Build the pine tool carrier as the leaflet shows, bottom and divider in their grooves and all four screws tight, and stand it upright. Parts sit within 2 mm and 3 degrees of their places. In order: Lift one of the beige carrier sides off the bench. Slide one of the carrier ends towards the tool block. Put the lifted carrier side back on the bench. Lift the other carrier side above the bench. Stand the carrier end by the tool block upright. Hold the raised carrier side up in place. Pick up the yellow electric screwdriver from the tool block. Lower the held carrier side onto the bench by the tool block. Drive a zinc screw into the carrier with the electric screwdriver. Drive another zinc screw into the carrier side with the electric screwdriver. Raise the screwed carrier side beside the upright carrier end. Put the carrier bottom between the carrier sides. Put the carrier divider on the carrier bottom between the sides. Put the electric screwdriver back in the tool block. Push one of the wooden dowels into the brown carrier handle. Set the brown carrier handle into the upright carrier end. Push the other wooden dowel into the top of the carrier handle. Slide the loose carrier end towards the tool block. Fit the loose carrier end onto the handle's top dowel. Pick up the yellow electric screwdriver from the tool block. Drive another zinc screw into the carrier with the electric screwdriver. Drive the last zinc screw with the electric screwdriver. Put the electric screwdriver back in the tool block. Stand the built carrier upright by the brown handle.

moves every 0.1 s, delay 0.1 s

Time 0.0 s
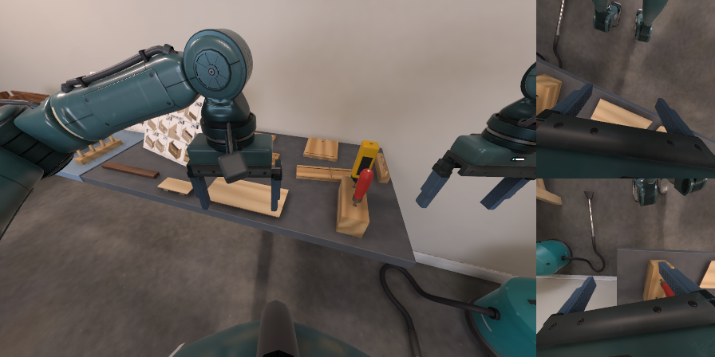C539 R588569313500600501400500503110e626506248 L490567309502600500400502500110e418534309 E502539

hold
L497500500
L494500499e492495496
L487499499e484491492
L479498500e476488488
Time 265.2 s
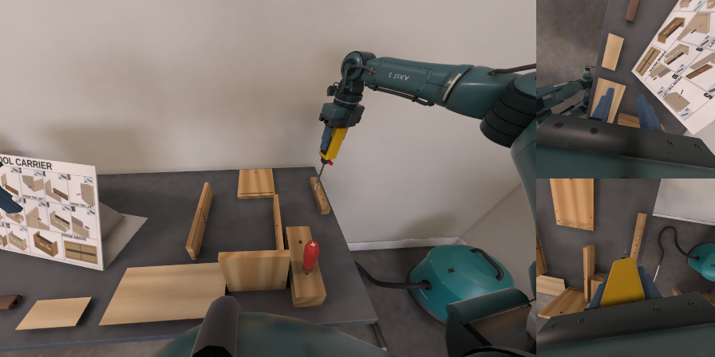C540 R548579378485599496590516542042e594526313 L381574304501600498481502598040e368542235 E489540

R482495484495503517500
R482495481496503517500
R480493480496504516500
R480493482495504516500
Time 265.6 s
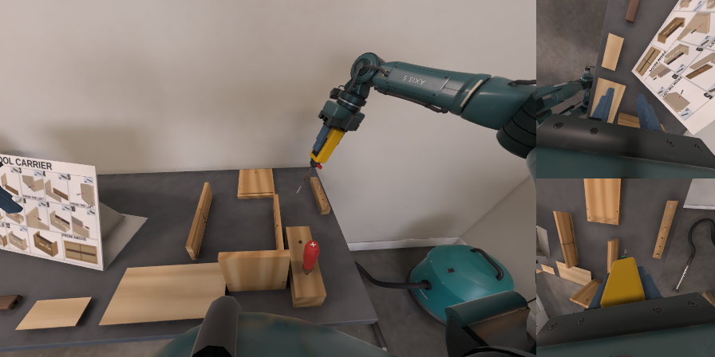C540 R540578370461592491585540536042e601530309 L381574304501600498481502598040e368542235 E489540

R480494483495503516500
R481494483496503517500
R482493483496503517500
R482492484495503516500
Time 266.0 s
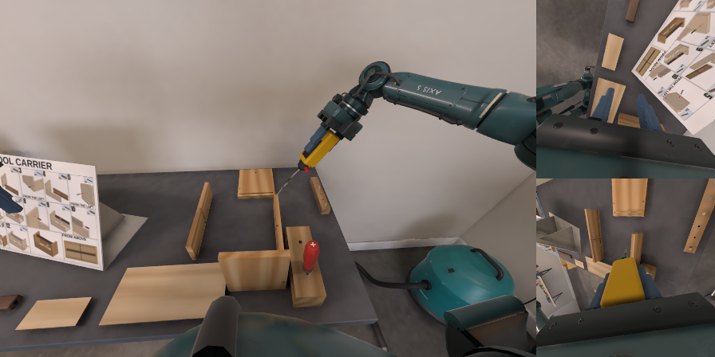C540 R531575363439579488574561528042e607535305 L381574304501600498481502598040e368542235 E489540

R482492484495503516500e512508490
R483494482496504517500
R484494482496504517500
R484493483495503517500
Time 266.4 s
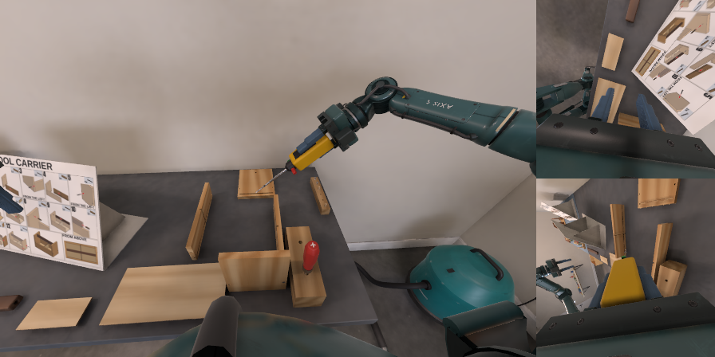C540 R523573355422561487558579520042e612540301 L381574304501600498481502598040e368542235 E489540

R483491484495503516500
R483492484496503516500
R483492483496503516500
R484494483495503517500
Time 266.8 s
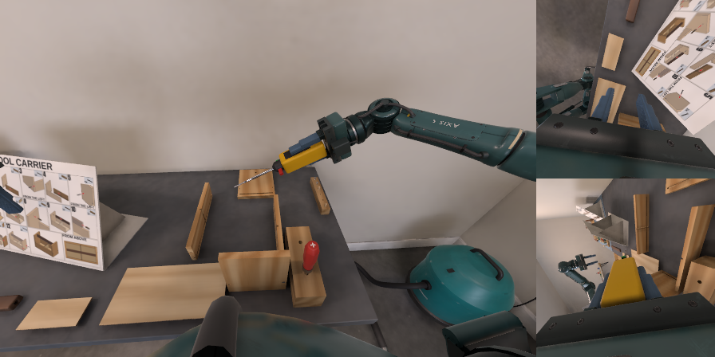C540 R515570348409539487538592512042e616545297 L381574304501600498481502598040e368542235 E489540

R484493484496503517500
R485492483496504516500
R486491485496503515500
R489493487496503513500
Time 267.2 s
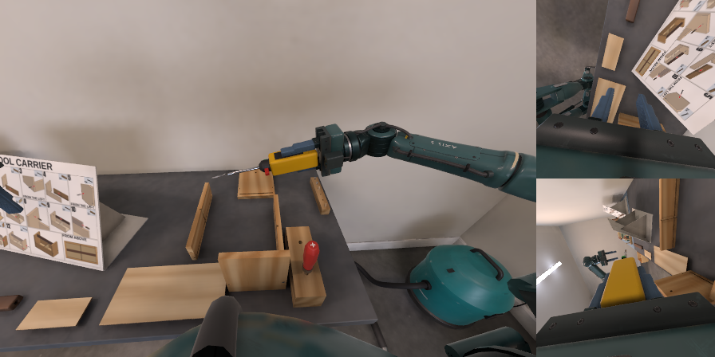C540 R508566341402515491515599504042e618551294 L381574304501600498481502598040e368542235 E489540

R491495490497502511500
R494495493498501507500
R496497496499500505500
R498499498
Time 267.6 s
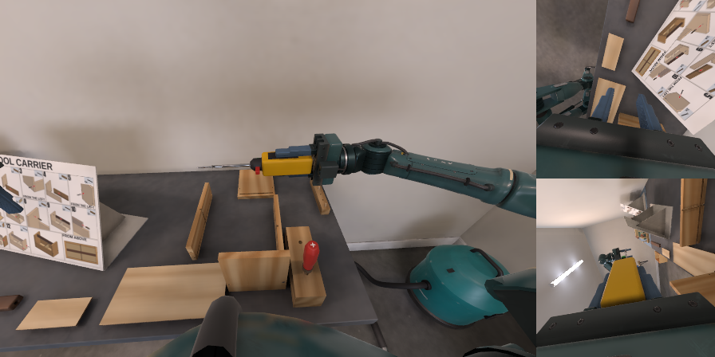C540 R504564338400501493501600500042e618555293 L381574304501600498481502598040e368542235 E489540

R499500499
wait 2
R500499500
hold
R500498500
hold
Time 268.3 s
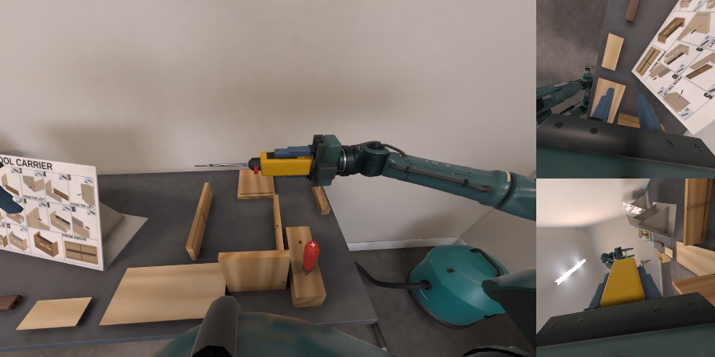C540 R504564337400500493500600500042e618555293 L381574304501600498481502598040e368542235 E489540

hold
hold
B499501498
B496506491
B493513482
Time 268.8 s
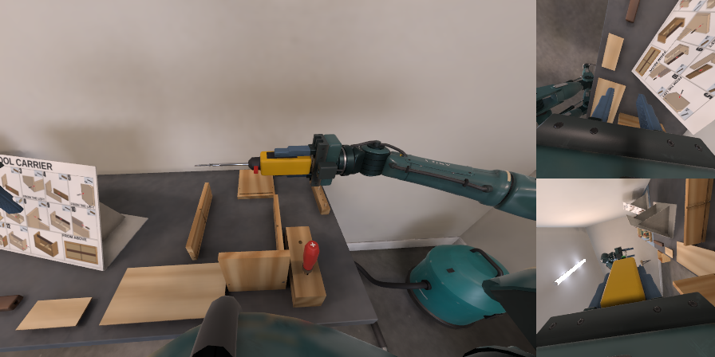C540 R504564337400500493500600500042e618555292 L381574304501600498481502598040e367542235 E489540

B489519473
B485524465
B482529457
B481533452
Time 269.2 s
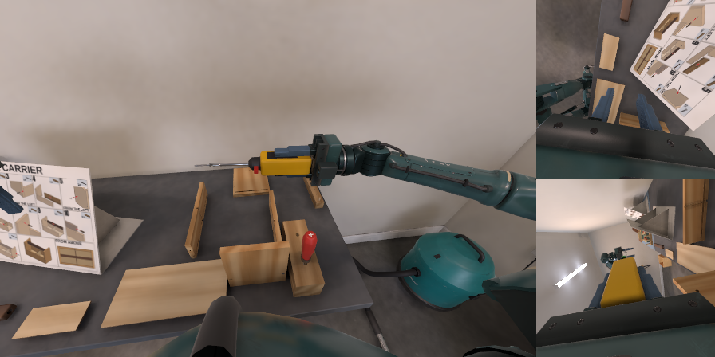C540 R504564337400500493500600500042e618555289 L381574304501600498481502598040e367542236 E489540

B480536449
R499499500 B480536448
B480536449
B481534451
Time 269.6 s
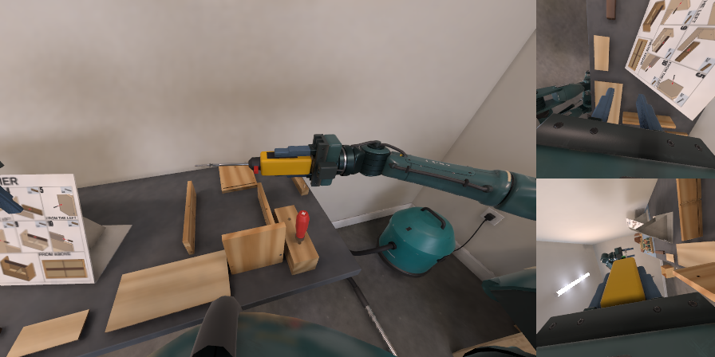C540 R504564338400500493500600500042e618555289 L381574304501600498481502598040e367542236 E489540

B482531455
B484527461
B487522469
B491516477
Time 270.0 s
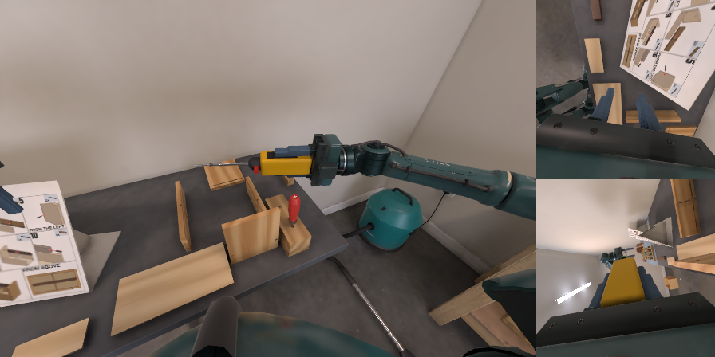C540 R504564338400500493500600500042e618555291 L381574304501600498481502598040e367542235 E489540

B494509486
B497503493
B497502493
B493505485
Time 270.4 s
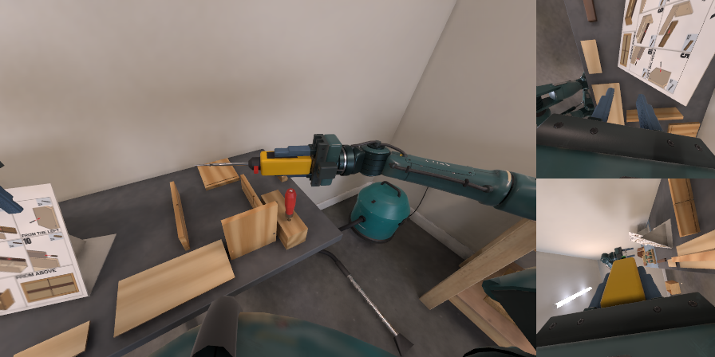C540 R504564337400500493500600500042e618555292 L381574304501600498481502598040e368542235 E489540

B487510474
B482515463
B479518454
B475521446
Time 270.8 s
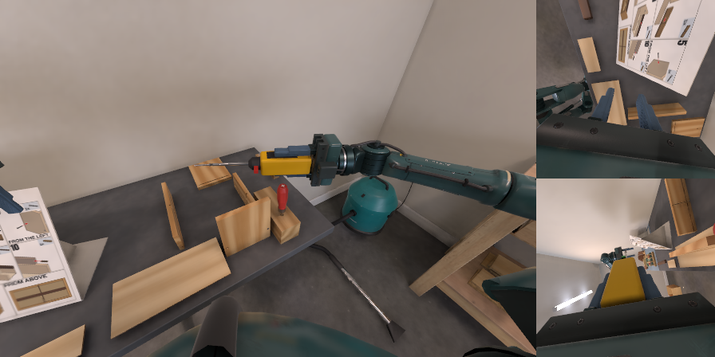C540 R504564338400500493500600500042e619555289 L381574304501600498481502598040e367542236 E489540

B472524439
B469527432
B467529427
B465531423
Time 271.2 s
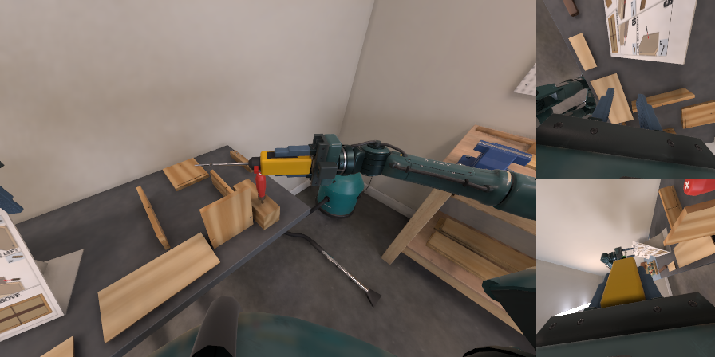C540 R504564338400500493500600500042e619555287 L381574304501600498481502598040e367542236 E489540

B464532421
R499499499 B463532419
B463532419
B464532419
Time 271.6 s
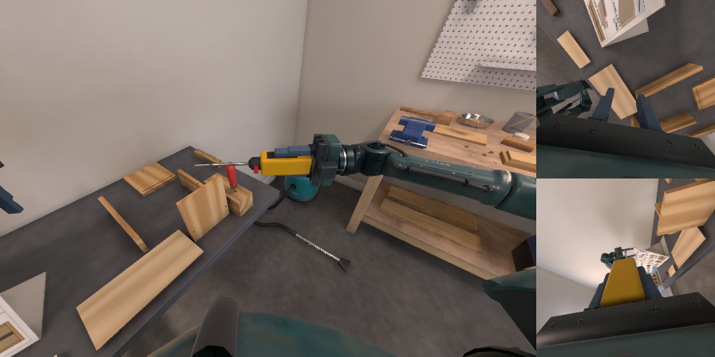C540 R504564337400500493500600500042e619555287 L381574304501600498481502598040e367542237 E489540

B465531422
B467529426
B469527432
B472525438
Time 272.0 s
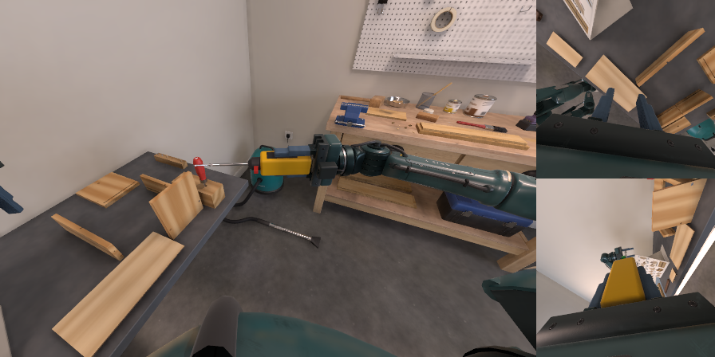C540 R504564337400500493500600500042e619555288 L381574304501600498481502598040e367542236 E489540

B475521445
B479518453
B483514462
B487511472
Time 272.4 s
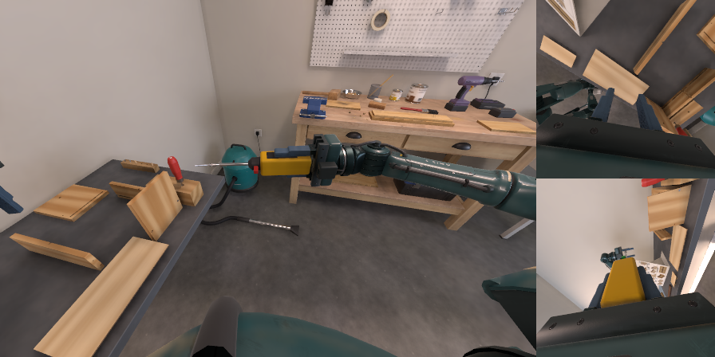C540 R504564337400500493500600500042e618555291 L381574304501600498481502598040e368542236 E489540

B491506483
B496503492
hold
hold
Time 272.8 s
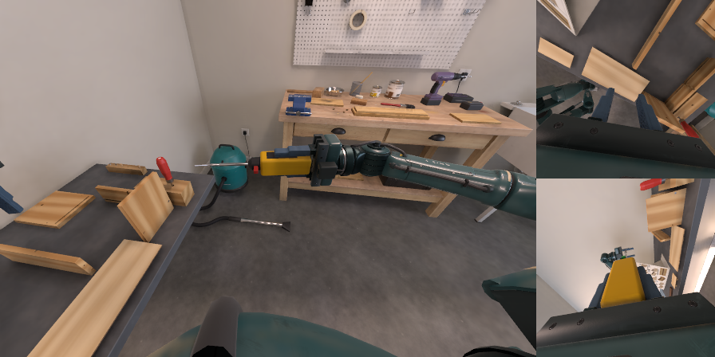C540 R504564337400500493500600500042e618555293 L381574304501600498481502598040e368542235 E489540

hold
R500499499
hold
hold
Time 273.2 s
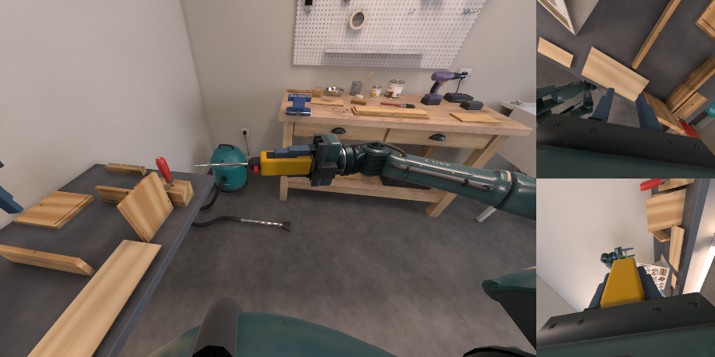C540 R504564337400500493500600500042e618555293 L381574304501600498481502598040e368542235 E489540

hold
E515501
E544503
E579505
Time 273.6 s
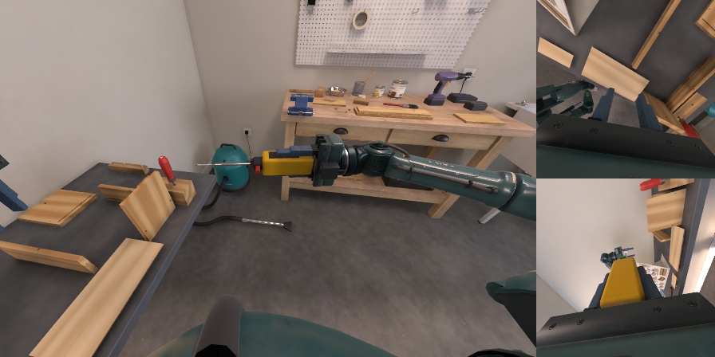C540 R510564337400500499500600500042e621555286 L386574311501600498487502599040e368542242 E492540

E609507
E625508
E624508
E606507
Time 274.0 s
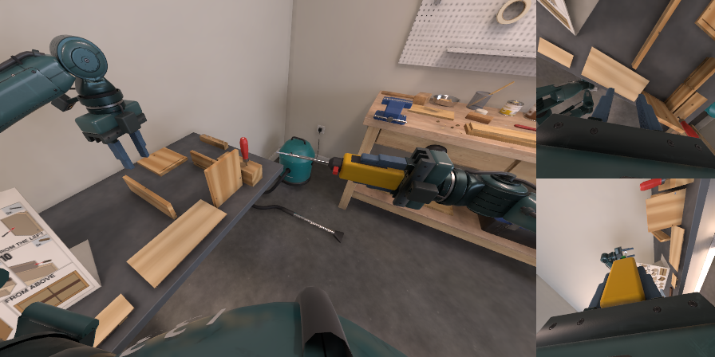C542 R559563321411500546500600500042e634554224 L437574356500600498535502594040e390541304 E520542

E573505
hold
hold
hold
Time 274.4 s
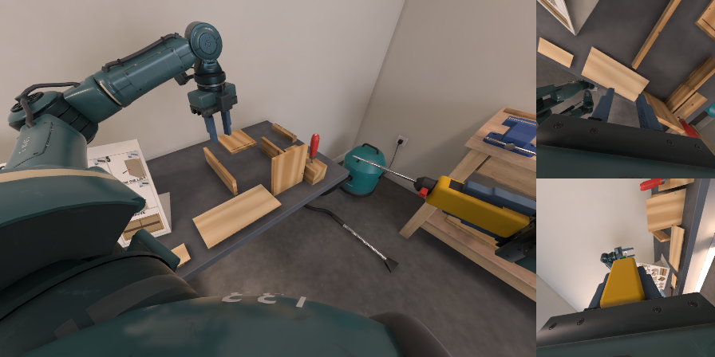C543 R580563304425500566500600500042e628554192 L470573368499600498557502582040e411541329 E534543

hold
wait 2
L500500500500500500510
R498502501 L499502502
R495506502500501500500 L498506504500501500500
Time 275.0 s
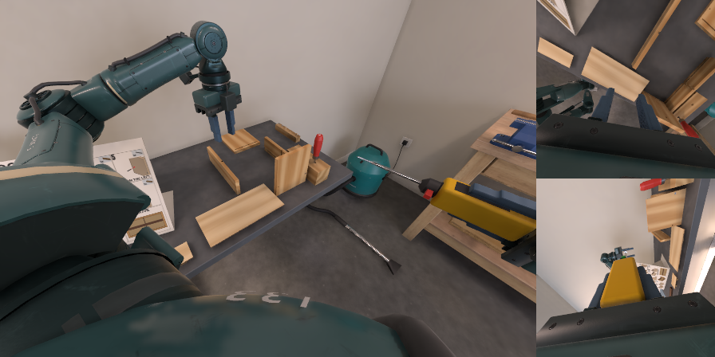C543 R580563304425500567500600500042e628554191 L471573368499600498558502582046e412541330 E534543

R492513503500502500500 L497513507500503500500
R490520505500502500500 L495518510500504500500
R486528508500503500500 L492524514500506500500
R481533510500504500500 L490529519500507500500
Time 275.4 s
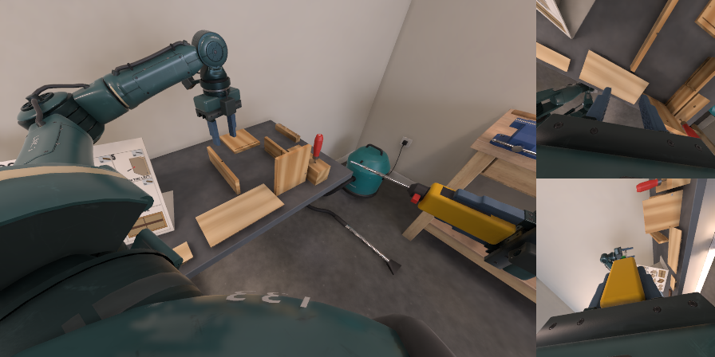C543 R577570306427500569500600500042e627559193 L469579372499600498561502579050e411543329 E534543

R478536510500504500500 L490534521500507500500
R478537510500504500500 L491536522501507500500
R479538510500504500500 L491537523501507500500
R480538510500504500500 L490536523501508500500
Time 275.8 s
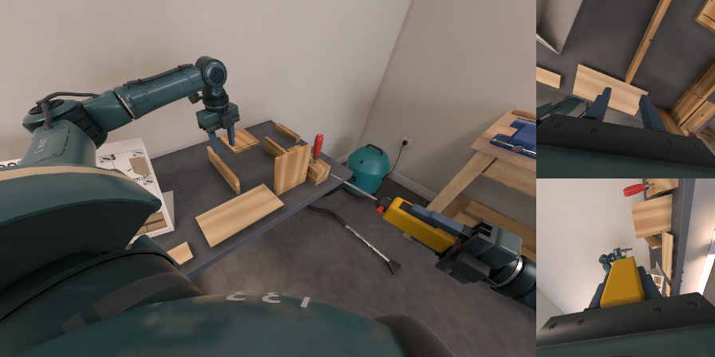C543 R567586310432500573500600500042e624571198 L465594381499600498569502572050e412546330 E534543

R479538510500504500500 L490535522501508500500
R478538511501504500500 L490534520501507500500
R476538510501505500500 L492532517500506500500
R477537510500505500500 L494530513500505500500
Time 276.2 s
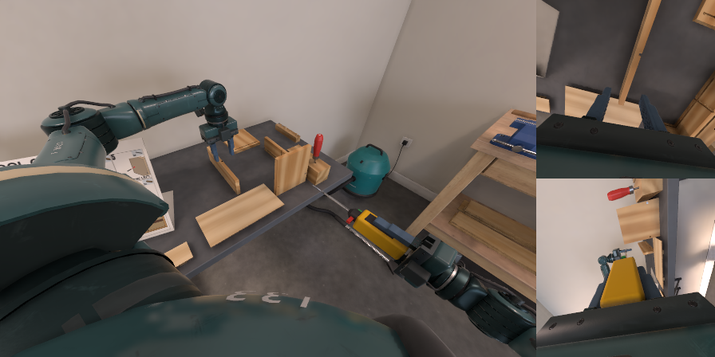C543 R558602315436500577500600500042e616586202 L461609390499600498577502564050e416550332 E534543

R479536510500504500500 L496527509501503500500
R482533511500503500500 L497524506501502500500e504504502
R483530512500503501500 L499523503
R485525515 L500521501
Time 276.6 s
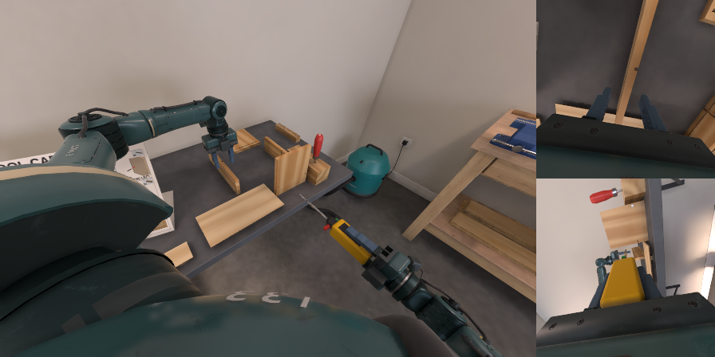C543 R550617320441500581500600500042e605598206 L459621394498600498580502560050e418552333 E534543

R487517516500501500500 L500521499
R488511516 L500520500
R488510515 L500520500
R488509515 L500519501
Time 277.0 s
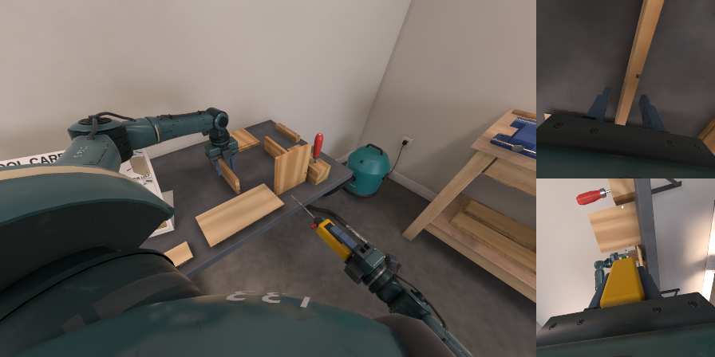C543 R544625327442500581500600500042e599603213 L459629394499600499580502560050e420555333 E534543

R490507513e490502515 L499516501
R493505510 L500512500
R496504507 L500508499
R497503504 L500504499
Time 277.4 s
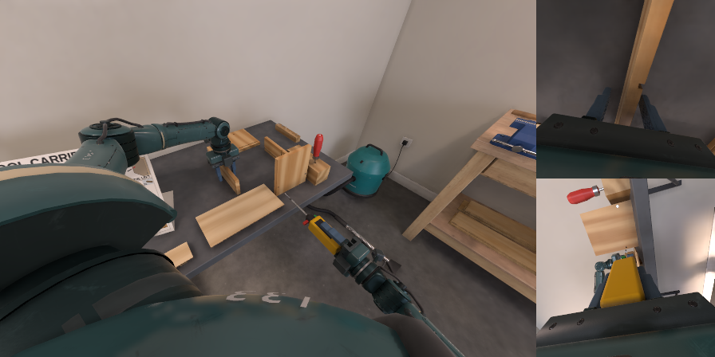C543 R540629332442500581500600500042e595605218 L459637394499600498580502560050e421558334 E534543

hold
L500500500
R500499500 L500500500
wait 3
L500500500
hold
hold
L500500500500500500460
L500500500500500500460
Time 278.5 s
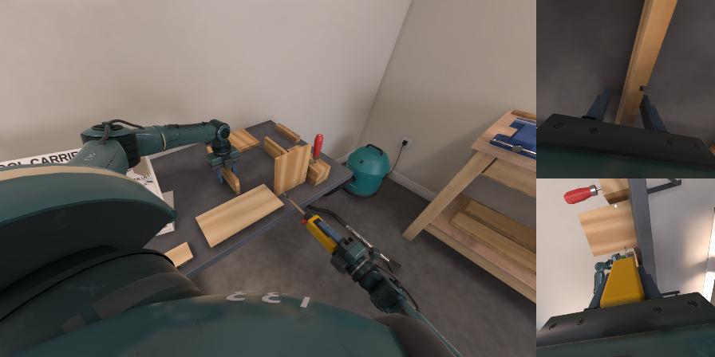C543 R540629333442500581500600500042e595605218 L459637394499600499580502560050e421558334 E534543

L500500500500500500460
L500500500500500500460
hold
hold
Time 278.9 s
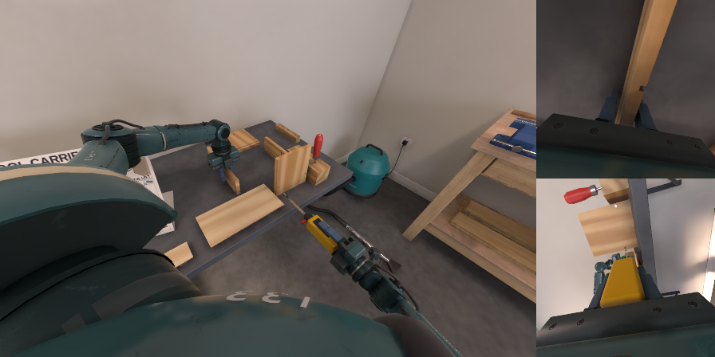C543 R540629333442500581500600500042e595605218 L459637394499600499580502560018e421558334 E534543

hold
hold
hold
hold
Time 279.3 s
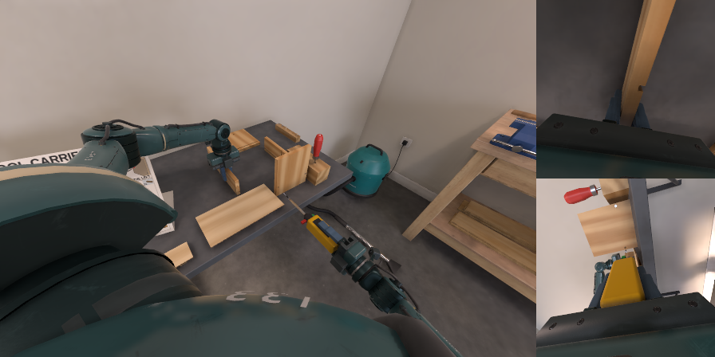C543 R540629333442500581500600500042e595605218 L459637394499600499580502560015e421558334 E534543

L500498500
L501497500
L502493501
L504489501
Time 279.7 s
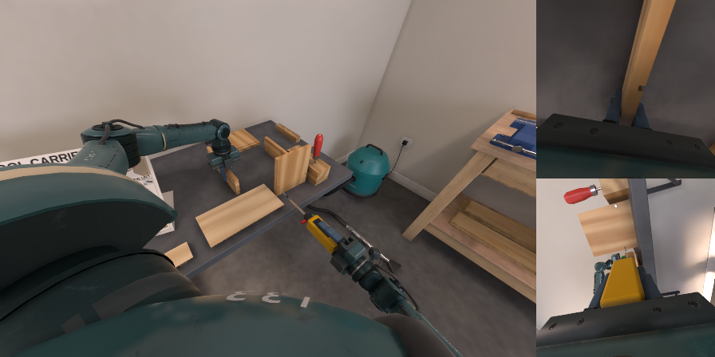C543 R540629333442500581500600500042e595605218 L460637394499600498580502560015e422558334 E534543

L507487501
L512487502
L518490503
L523493505
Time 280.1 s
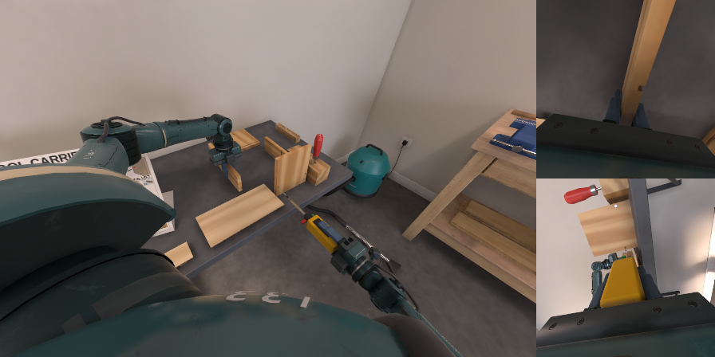C543 R540629333442500581500600500042e595605218 L463632395499600498580502560015e424557335 E534543

L528495505
L531496505
L532498505501501500500
L532499506
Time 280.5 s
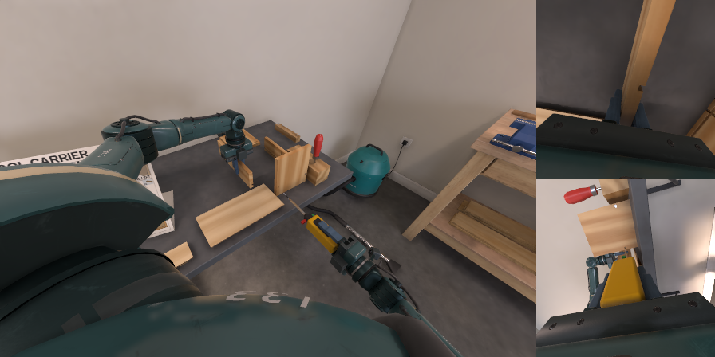C543 R540629333442500581500600500042e595605218 L476630397499600498580502560015e433558339 E534543

L531500505
L529500504
L523502502
L518505500
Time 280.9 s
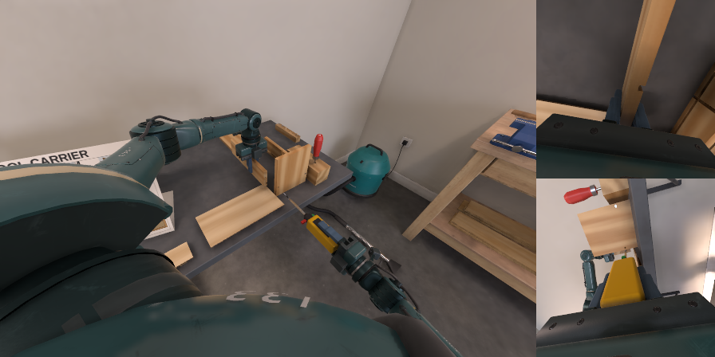C543 R540629333442500581500600500042e594605218 L488630399499600499580502559015e444560341 E534543

L513508498
L509509496
L506509496
L503507496
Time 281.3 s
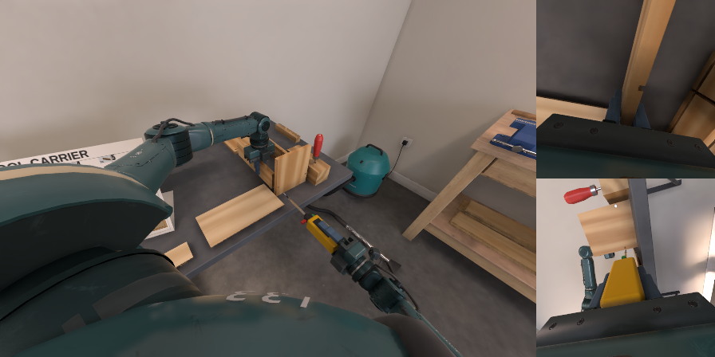C543 R540629333442500581500600500042e594605218 L494634398499600499580502559015e447562341 E534543

L501505497
L500503498
hold
hold
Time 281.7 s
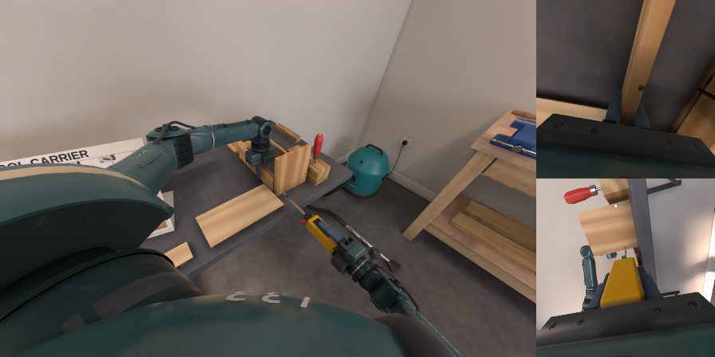C543 R540629333442500581500600500042e595605218 L494636397499600499580502560015e447563341 E534543

hold
L501500499
L501501498
L502501498
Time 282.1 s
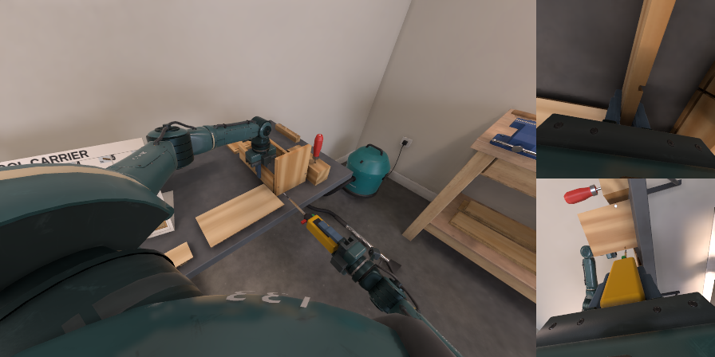C543 R540629333442500581500600500042e595605218 L494636397499600499580502560015e447563341 E534543

L502501498
L502501498
L501500498
hold
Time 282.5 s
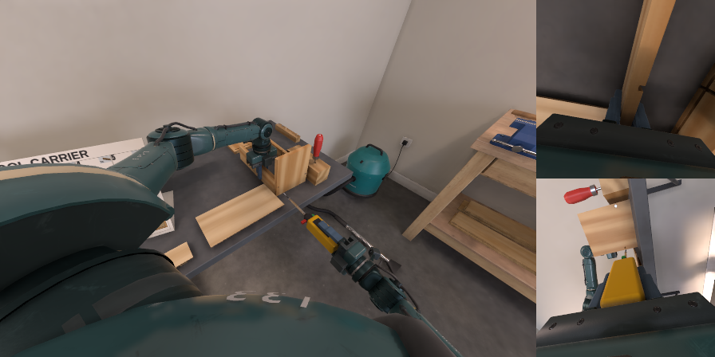C543 R540629333442500581500600500042e594605218 L495637396499600499580502559015e447563341 E534543

L500500499
Le499497501
hold
hold
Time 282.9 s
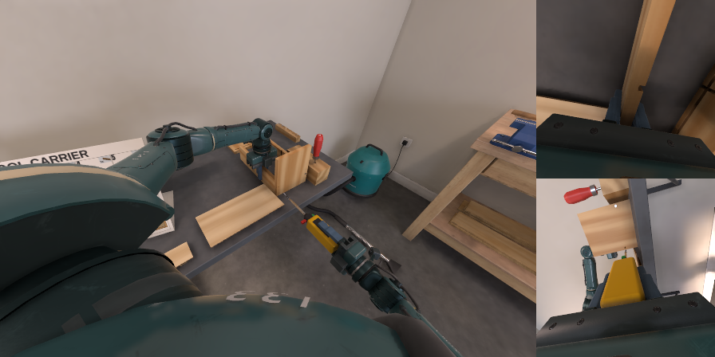C543 R540629333442500581500600500042e595605218 L495637396499600499580502559015e447562341 E534543

hold
L500502500
L500505500
L500507499
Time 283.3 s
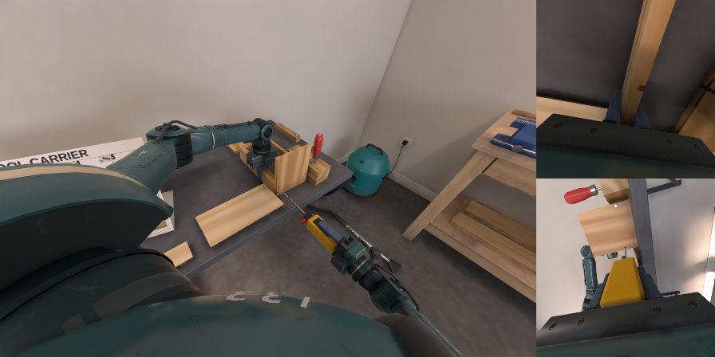C543 R540629333442500581500600500042e595605219 L495637396499600499580502559015e447562341 E534543

L499509499
L499511499500500500500
L499512499
L499513499
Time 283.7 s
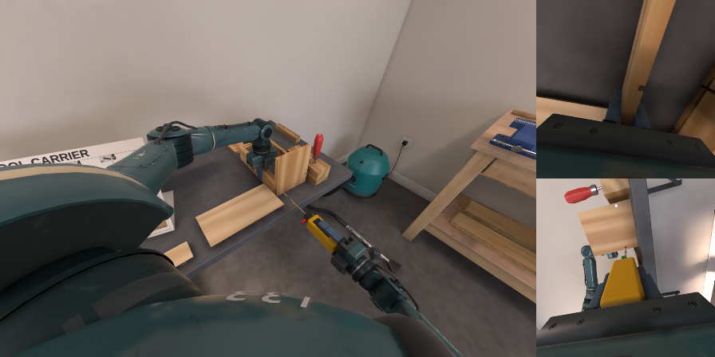C543 R540628333442500581500600500042e595605219 L495637397499600499580501559015e447563342 E534543

hold
hold
L499514499
hold
